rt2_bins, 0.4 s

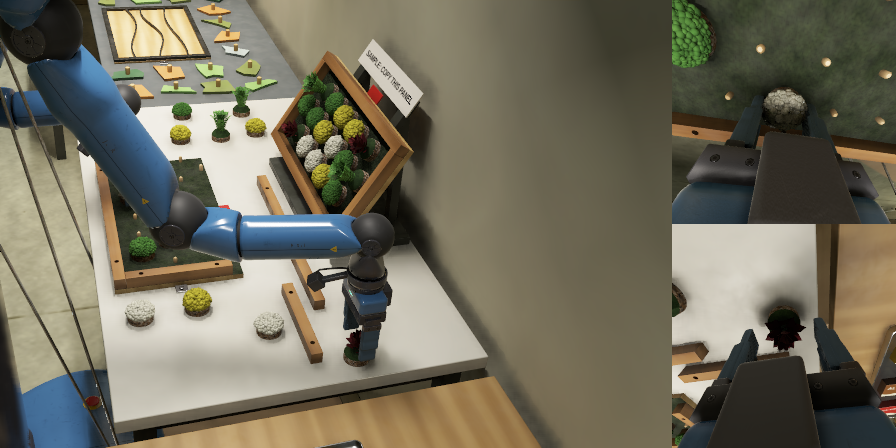R 554 -398 48, 0 0 -100, 0 -100 0, 74. L 216 189 35, 1 0 -100, 0 -100 0, 52. Base. Camera 99 -1417 1027, 30 78 -55, 95 -31 8

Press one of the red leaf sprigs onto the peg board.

0 129 128 110 128 129 128 86 128 128 123 128 128 128 149 128 128 128
